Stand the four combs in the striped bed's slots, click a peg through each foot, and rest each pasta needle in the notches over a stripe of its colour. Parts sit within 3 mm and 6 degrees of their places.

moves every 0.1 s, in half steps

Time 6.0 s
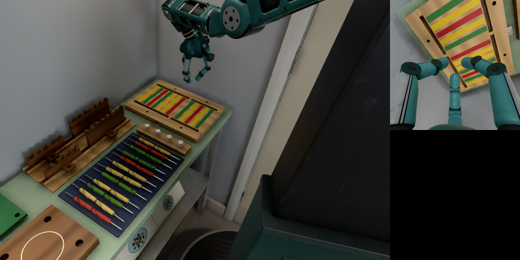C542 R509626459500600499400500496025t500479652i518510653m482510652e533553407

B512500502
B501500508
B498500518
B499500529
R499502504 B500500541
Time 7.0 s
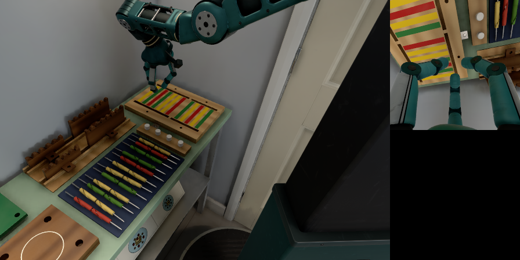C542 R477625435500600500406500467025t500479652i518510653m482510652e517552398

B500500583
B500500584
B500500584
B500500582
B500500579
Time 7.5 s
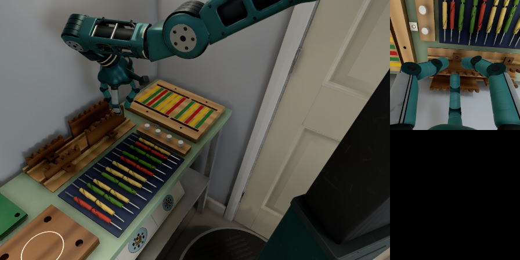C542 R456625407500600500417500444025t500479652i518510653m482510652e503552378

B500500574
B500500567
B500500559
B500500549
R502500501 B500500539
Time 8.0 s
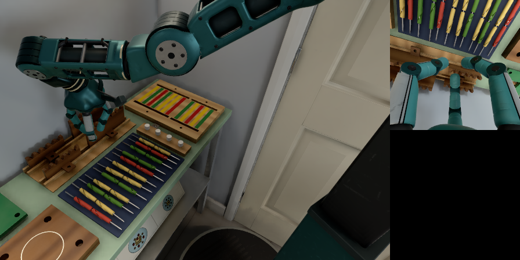C542 R443625377500600500433500425025t500479652i518510653m482510652e496552361

B500500528
R500500503 B500500517
R501498506
hold
R502500501
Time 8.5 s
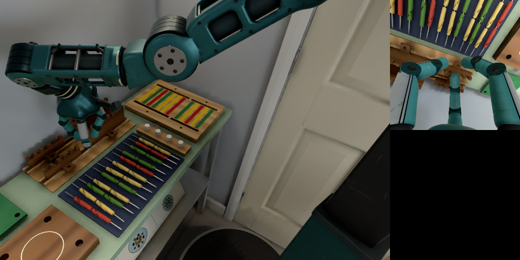C542 R442625372500600500437500423025t500479652i518510653m482510652e495553357

hold
hold
R498484516500494500500
R495466536500486497500
R493448560500478497500
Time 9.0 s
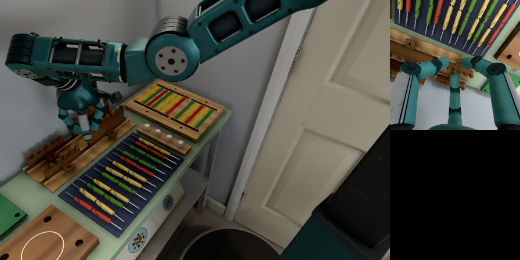C542 R442621376501600500442501419025t500479652i518510653m482510652e496553359

R488434576500468497500
R490418586498460499500
R492406590498454499500
R500400590500452500500
R502400587500454503500
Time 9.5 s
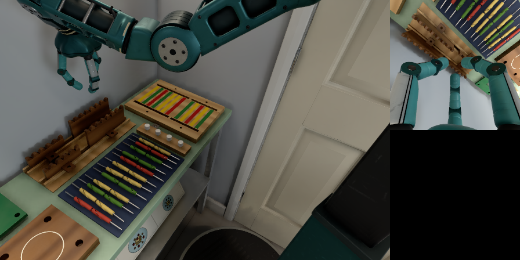C542 R440598398502600499475500403025t500479652i518510653m482510652e497554368

R503410580500460503500
R501424571500466503500
R498442556502474501500
R497458540500482500500
R499478522500490500500
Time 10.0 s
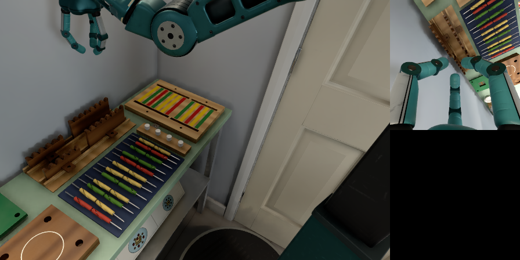C542 R439582413500600499499499400025t500479652i518510653m482510652e497551377

hold
hold
hold
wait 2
R500502500
R500508500e498508499
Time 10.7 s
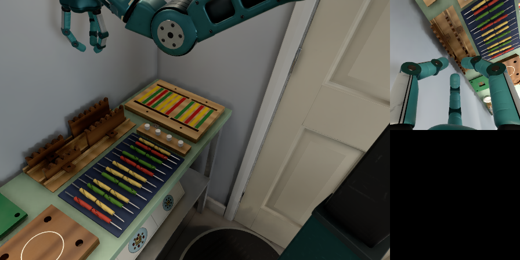C542 R440582414500600500500500400025t500479652i518510653m482510652e497551377

R500520500e498520499
R500532500e498532499
R500540500e500540500
R500550500e501546498
R500554500e503548500
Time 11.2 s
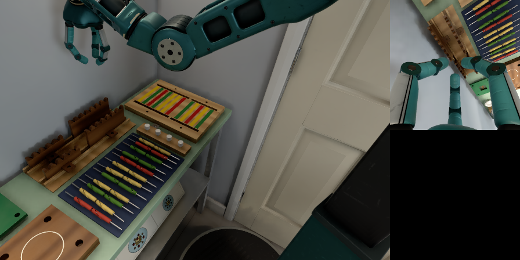C542 R440592413500600500500500400025t500479652i518510653m482510652e497559377

R500550500e500544500
R500544500e500542500
R500538500e500540500
R500540500e500540500
R500540500e500540500
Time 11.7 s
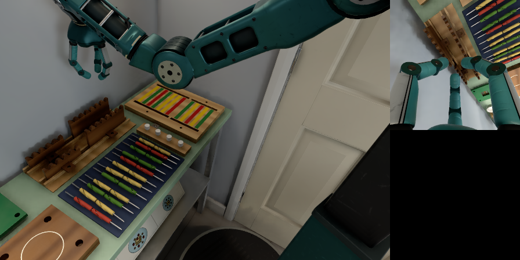C542 R439604413500600500500500400025t500479652i518510653m482510652e497570377

R500540500e500540500
R500540500e500540500
R502538501e500540500
R502538501e500540500
R500538500e497540500
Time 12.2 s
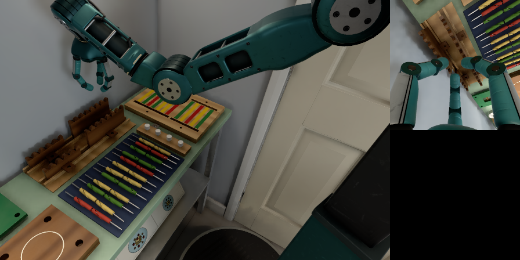C542 R440614414500600500500500400025t500479652i518510653m482510652e497580377

R500542500e498542499
R500542500e500542500
R500542500e500542500
R500542500e500542500
R500542500e500542500
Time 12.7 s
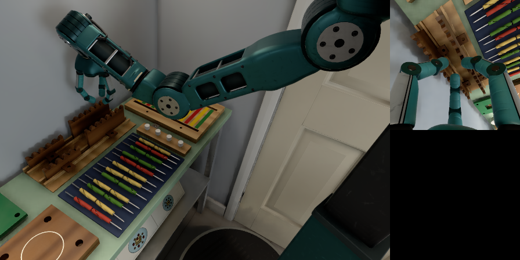C542 R440625414500600500500500400025t500479652i518510653m482510652e497591377

R500540500e500542500
R500540500e498542499
R500542500e498542499
R500538500e497540500
R500530500e497538500
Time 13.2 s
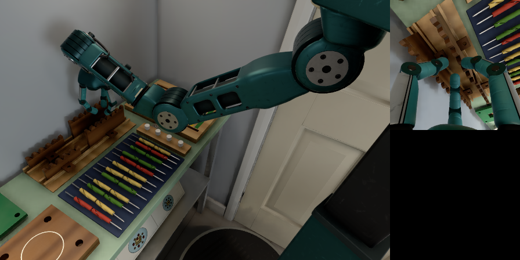C542 R439634413500600500500500400025t500479652i518510653m482510652e497602377

R500518500e497526500
hold
hold
R502502501
R503516500
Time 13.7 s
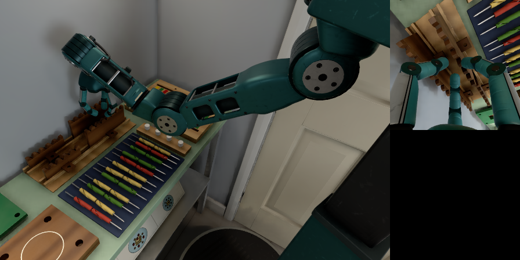C542 R440637414500600500500500400025t500479652i518510653m482510652e497605377

R504530498
R502540497503500500500
R501542498
R500538500
R500530500
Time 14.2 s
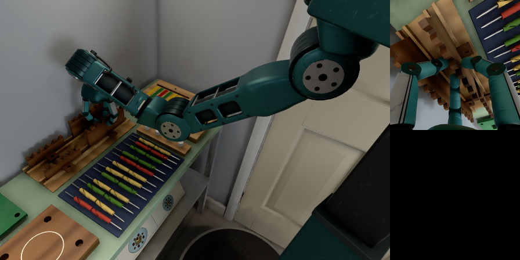C542 R440646413501600501500501400025t500479652i518510653m482510652e499608376

R500518500
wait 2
R500500500
Rt500503500i497498500m502499500
Rt500505500i495497500m504498500
hold
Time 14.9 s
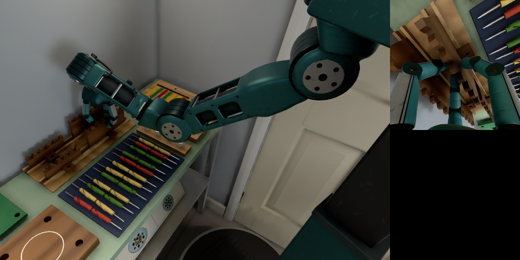C542 R440647413500600501500501400023t500480652i517510653m483510652e500609376

Rt500505500i495497500m504497500
Rt500505500i499499500m504497500
Rt500505500m505497500
Rt500506500m500500499
Rt500506500
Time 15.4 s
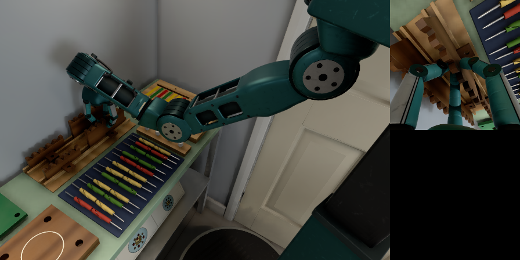C542 R440647413500600501500501400013t500487653i515509654m488507653e500609376

Rt500506500
Rt500505497i491495496m506497498
Rt500514491i479488487m518490490
Rt500522485i468482477m527484481
Rt500524484i467481474m526485479
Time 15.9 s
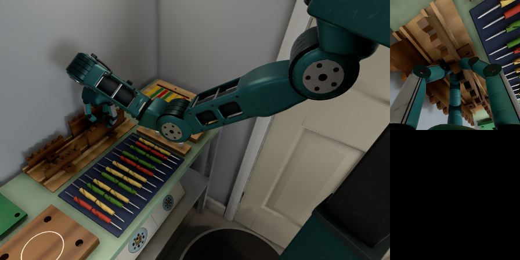C542 R440648413500600501500501400004t500493651i515509653m494504649e500609376

Rt500521485
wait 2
Rt500520486
R499494502
R500490503
R500482503
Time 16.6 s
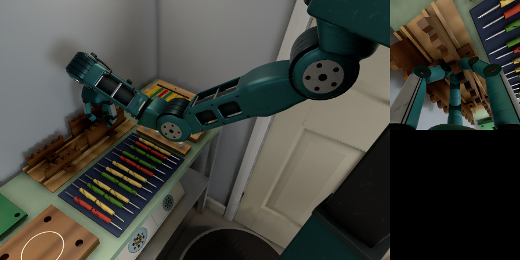C542 R440647413500600501500501400003t500494650i515509653m494503649e500609376

R502476501
R500470500
R500468500
R500478500
hold
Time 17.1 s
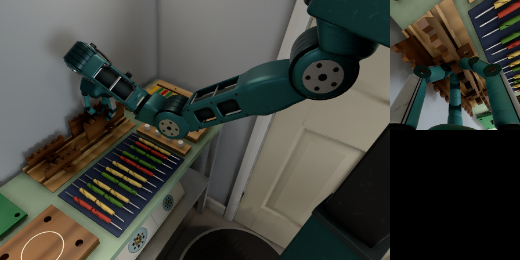C542 R440640414500600501500501400003t500494650i515509653m494503649e498607377

R500500500
hold
R500498500499500502500
R504488508498506509500
R510478517496514519500
R517478528494524531500
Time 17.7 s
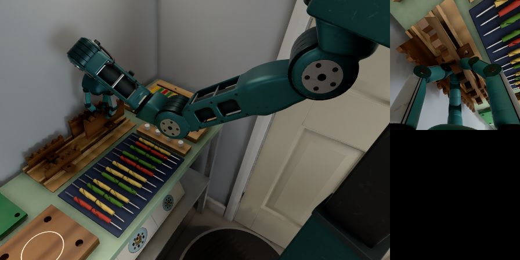C542 R440638415494600500495499400003t500494650i515509653m494503649e500608378

R523486535491532541500
R533490540489540547500
R540488543489546552500
R549484545487548553500
R553482545489550552500
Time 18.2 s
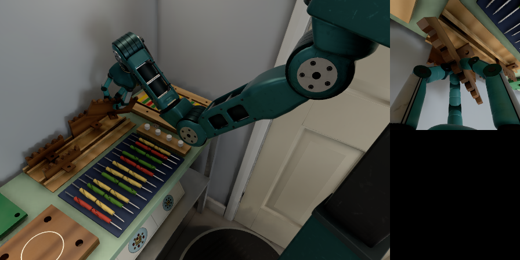C542 R446635424458591500468485407003t500494650i515509653m494503649e515619383

R558480549488552549500
R559482552488552549500
R558486556486554545500
R554492558486558542500
R549492562484560541500
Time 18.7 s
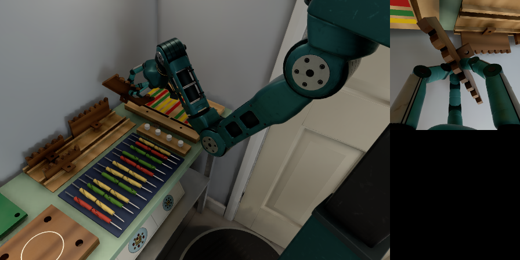C542 R460630438427566519442455432003t500494650i515509653m494503649e531628383

R542494564483558540500
R533494563481558538500
R527498558479558537500
R520498553478556539500
R514496551476556542500
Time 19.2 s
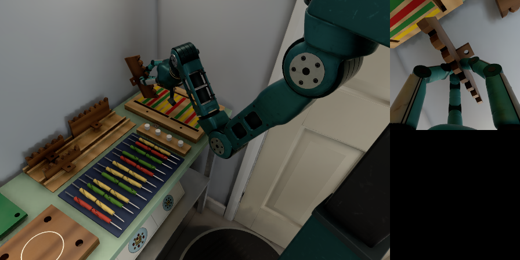C542 R470628456427544552439423479003t500494650i515509653m494503649e536630384

R509496544475554544500
R505494539475552544500
R506496535473552542500
R506496532472552544500
R508500529469552544500
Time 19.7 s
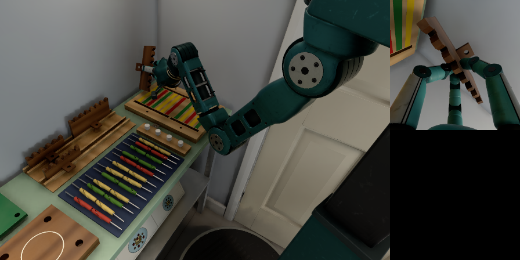C542 R472627467442534574473406522003t500494650i515509653m494503649e536628386

R508502526467550543500
R510502523465550539500
R510502523464550538500
R514504521464550538500
R516506519462550537500
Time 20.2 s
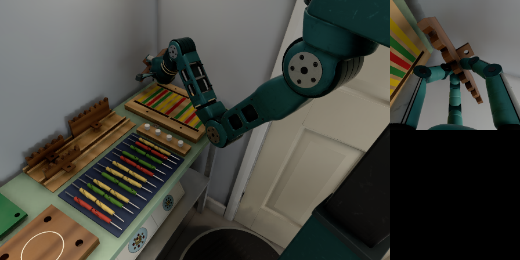C542 R475628473466542584523417551003t500494650i515509653m494503649e533626391

R517506518461550535500
R518506519460552533500
R520508520459552531500
R521508518458552529500
R524508518455550526500
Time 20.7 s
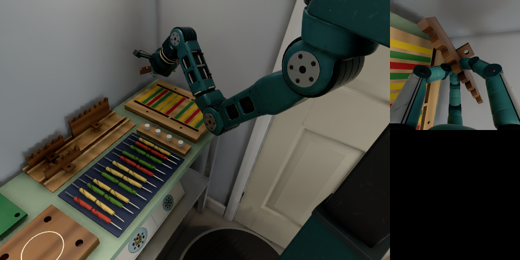C542 R480630478488565575567450554003t500494650i515509653m494503649e531620399

R524506515454550525500
R526506512454552525500
R527506508453552522500
R528504506453550522500
R526504505453550519500
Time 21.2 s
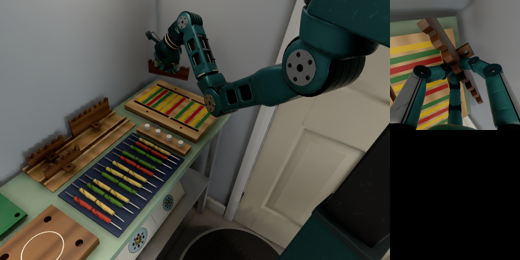C542 R487633480500589545594485530003t500494650i515509653m494503649e531613410

R523506502457546517500
R517510500461540515500
R512520501470530513500
R509524502480520507500
R506520499490510503500
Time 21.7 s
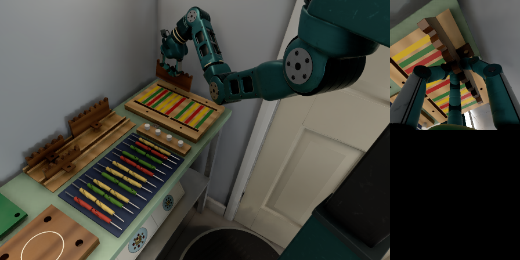C542 R491637479498599515600501501003t500494650i515509653m494503649e534608416

hold
hold
hold
R497508498498502499500
R495516494
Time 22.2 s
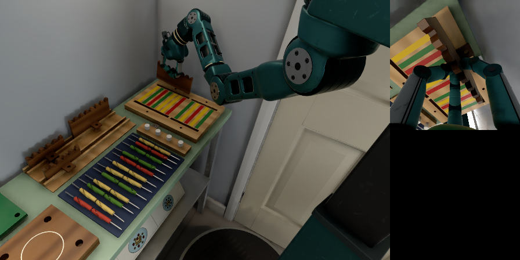C542 R491639479499599514600502499003t500494650i515509653m494503649e535608416

R495520494500502497500
R498516496
R497508498
R497502498
R497500498
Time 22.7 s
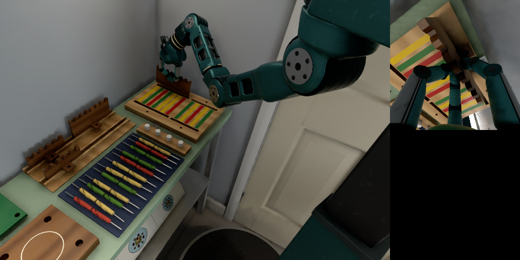C542 R491642478500599513600500498003t500494650i515509653m494503649e534609414

hold
R498500496
R498500496
R498502496
Rm523487481
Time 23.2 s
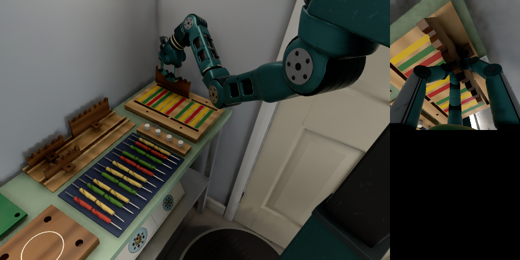C542 R490642477500599514600500498003t500494650i515509653m494503649e534610414

R504502498497500500500
R510502500494500501500
R513502500494500501500
R512502501494500501500
R506504502494500498500
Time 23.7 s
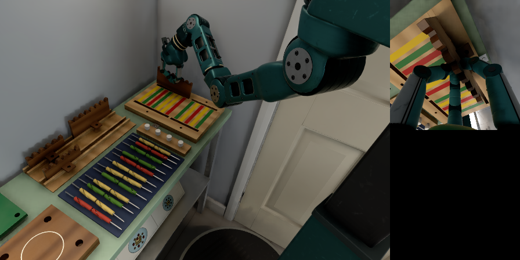C542 R492643477499599511600501498003t500494650i515509653m494503649e535610415

R502504501496500495500
R499506502498500493500
R499508502496500495500
R499508502495500494500
R499508502496500495500
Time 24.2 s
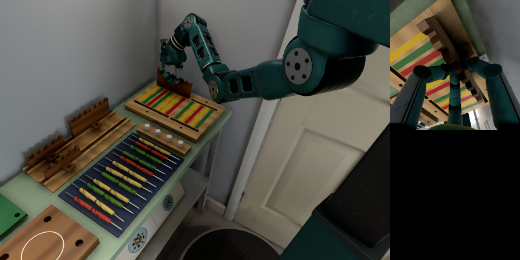C542 R491645478504600507600497498003t500495650i515509653m494503649e533607417

R499508502498500496500
R500512500498500496500
R500512500
R499512502500500497500
hold
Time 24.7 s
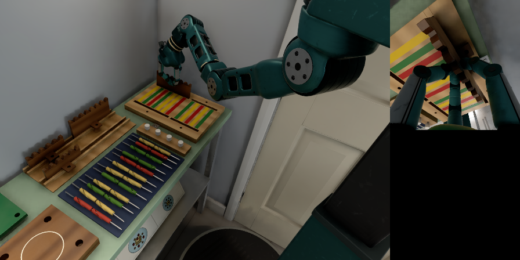C542 R491647478506600505600494498003t500495650i515509653m494503649e532605417

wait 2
Rt500517489i469482478m520488484
R502500501t500505496i481489489m509495494
Rt500491501i497498497m494504502
R503500502t500486502i502501499m488507503
R503496502t500486503i502501499m488507504
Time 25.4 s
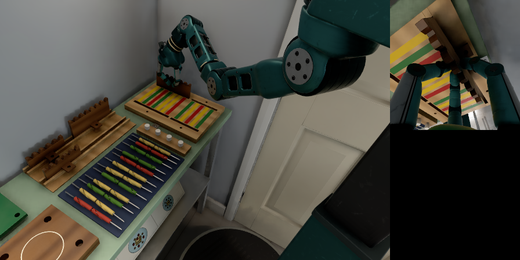C542 R491647479507600505600493498016t500484652i516509652m487507651e532605418

R502486501t500489502i503501500m490506503
R500474500t500497500i502501500m496502501
R500464500m499500500
R498454499t500502500
R498450499
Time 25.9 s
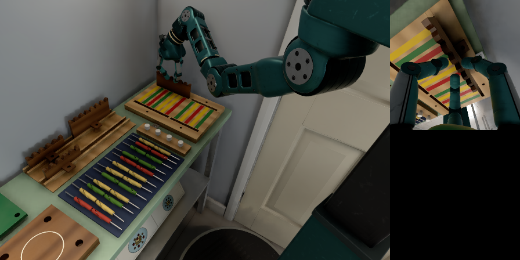C542 R491639479507600505600494498025t500479652i518510652m482511652e532603419

R498464499
hold
Ri499500500
hold
R498500499500498500500t500499500i501500500
R491500488500488503500
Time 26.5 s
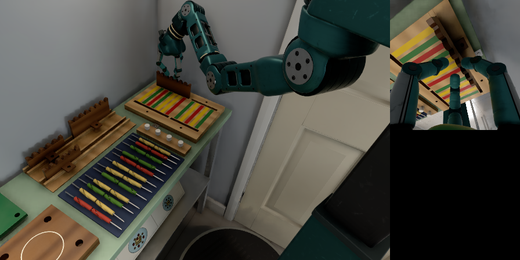C542 R491636478506600505600494500025t500479653i518510652m482511652e531602420

R481498476501474506500
R469496459503460510500
R459494449506450515500
R451494443512442521500
R447496440514438525500
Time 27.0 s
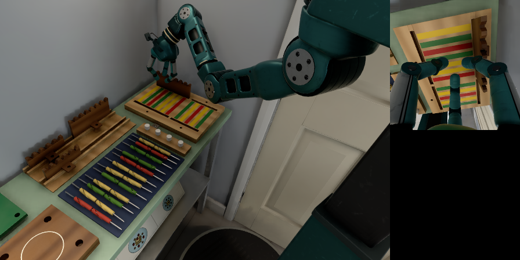C542 R482635468493599510594503534026t500478653i519511652m482511652e530606415

R448496443520438527500
R448496446525438526500
R450498450529442525500
R452498451532444524500
R452500451538444523500
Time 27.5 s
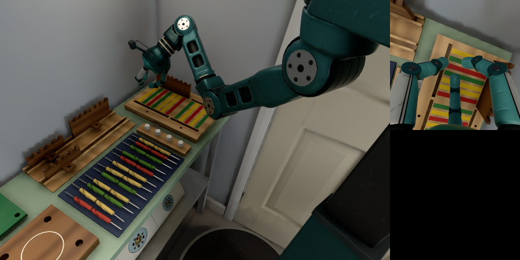C542 R467633453460589522558505582026t500478653i519511652m482511652e531614407

R454500455543446523500
R453502457548448519500
R454506458551452516500
R455508461553456513500
R458508463557458511500
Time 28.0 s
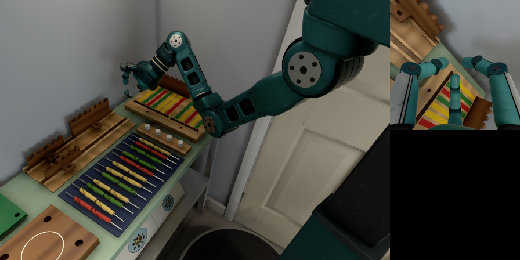C542 R454634443436568535520471594026t500478653i519511652m482511652e531622396

R458506463560460507500
R459506461562464504500
R461508463563466500500
R462510464566468495500
R464510465567472491500
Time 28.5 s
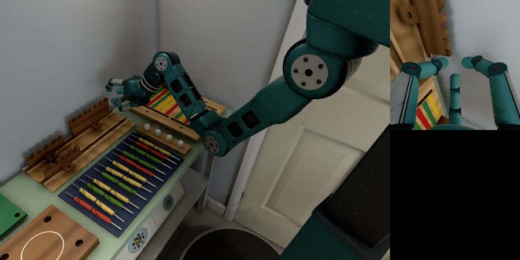C542 R445635435424547544496429570026t500478653i519511652m482511652e531628384

R465510463565474487500
R466510462563476483500
R466508462562478477500
R468508463563478470500
R469506464559480465500
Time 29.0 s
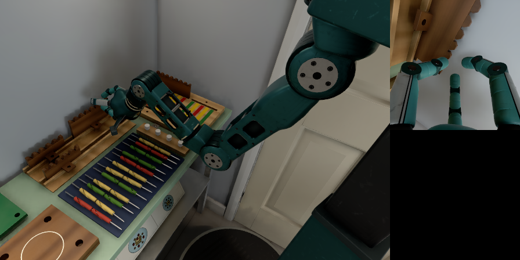C542 R435638425420534549467406512026t500478653i519511652m482511652e530630373

R472506464556478459500
R475506461551478456500
R476506459545478451500
R475504456540476447500
R478498456535474444500
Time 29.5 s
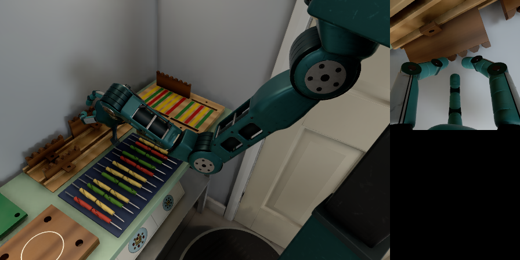C542 R429639414426546549435432466026t500478653i519511652m482511652e521627367

R482498454529470442500
R485496454523468440500
R485496454517466440500
R483494452513464440500
R482494451507460440500
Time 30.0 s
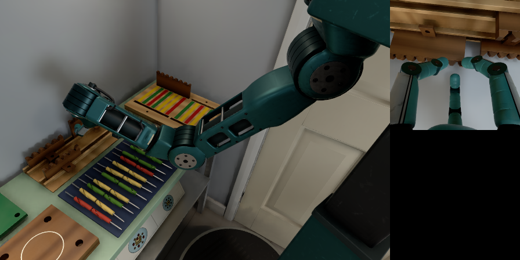C542 R426639402444573539426479436026t500478653i519511652m482511652e507618362

R482494451502458441500
R483496452498456443500
R482494451494454445500
R480494450490452447500
R480492447487450450500
